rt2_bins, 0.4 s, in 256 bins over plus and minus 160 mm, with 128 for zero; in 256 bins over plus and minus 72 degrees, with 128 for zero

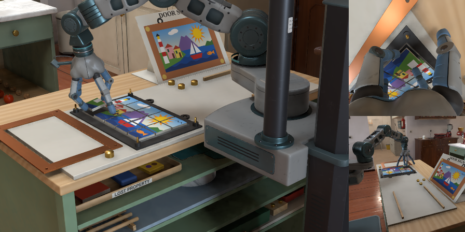R 613 226 857, 0 -15 -99, 0 -99 15, 50, tips 0 -36 157, 100 0 155, 0 33 156, -97 0 156. Base. Camera -838 1086 1493, 72 -58 -38, -64 -77 -2

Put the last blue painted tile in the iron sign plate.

0 130 128 120 128 128 128 199 128 126 128 129 128 127 128 130 129 126 128 126 128 128 128
